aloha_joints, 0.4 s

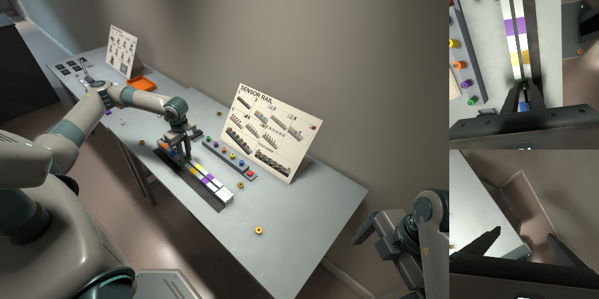R joints 105 71 -82 100 -81 111 -108, 525 -499 244, 0 0 -100, -65 -76 0, 128. L joints 87 48 -86 119 89 -92 -20, 525 232 69, 0 0 -100, -100 0 0, 24. Torso joints 655. Base. Camera 174 -387 814, 48 51 -71, 71 -70 -1
[1.518, 0.845, -1.502, 2.075, 1.552, -1.614, -0.340, 0.19, 1.834, 1.231, -1.431, 1.741, -1.412, 1.934, -1.885, 1.00, 0.655, 0.000, 0.000, 0.000]

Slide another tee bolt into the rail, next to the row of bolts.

[1.567, 0.901, -1.465, 2.034, 1.614, -1.666, -0.381, 0.28, 1.835, 1.230, -1.431, 1.742, -1.412, 1.934, -1.884, 1.00, 0.655, 0.000, 0.000, 0.000]
